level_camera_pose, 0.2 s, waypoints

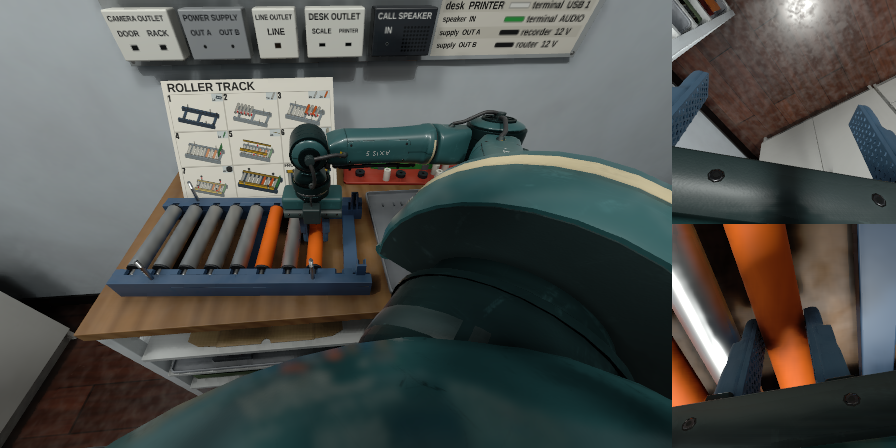R -44 410 372, 0 100 0, 100 0 0, 31. L -528 198 -78, 0 100 0, -65 0 -76, 110. Base. Head -50 45. Camera 454, 0 71 70, 100 0 0
R489603343500600500600500500031 L368549231500600500435500424110 B500500500 E500500

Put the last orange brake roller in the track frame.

R489603343500600499600500501043
